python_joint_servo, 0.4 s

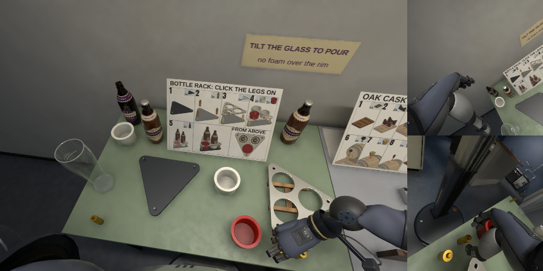R joints 45 69 -96 122 89 -46 -81, 222 -207 944, 0 0 -100, -50 87 0, 42, tips 15 18 124, 24 75 125, 7 76 125, -10 40 66, -21 39 59. L joints 111 65 -51 102 88 -115 34, 427 361 1522, 0 0 -100, -100 0 0, 96, tips 15 12 123, 21 -106 124, 4 -106 125, -13 -107 122, -28 -104 102. Torso joints 898. Base. Head 9 54. Camera 122 11 1599, 58 9 -81, 15 -99 0
right.servo_j([0.794, 1.203, -1.683, 2.133, 1.560, -0.803, -1.405])
right.gripper.move(0.042)
right.move_thumb(0.015, 0.018, 0.124)
right.move_index(0.024, 0.075, 0.125)
right.move_middle(0.007, 0.076, 0.125)
right.move_ring(-0.010, 0.040, 0.066)
right.move_little(-0.021, 0.039, 0.059)
left.servo_j([1.944, 1.137, -0.895, 1.781, 1.544, -2.012, 0.600])
left.gripper.move(0.096)
left.move_thumb(0.015, 0.012, 0.123)
left.move_index(0.021, -0.106, 0.124)
left.move_middle(0.004, -0.106, 0.125)
left.move_ring(-0.013, -0.107, 0.122)
left.move_little(-0.028, -0.104, 0.102)
torso.move(0.898)
base.move(0.000, 0.000, 0.000)
head.move(0.154, 0.950)

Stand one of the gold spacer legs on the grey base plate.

right.servo_j([0.769, 1.139, -1.735, 2.018, 1.573, -0.737, -1.476])
right.move_index(0.024, 0.076, 0.125)
left.servo_j([1.945, 1.136, -0.894, 1.781, 1.544, -2.013, 0.600])
base.move(0.000, 0.000, 0.001)
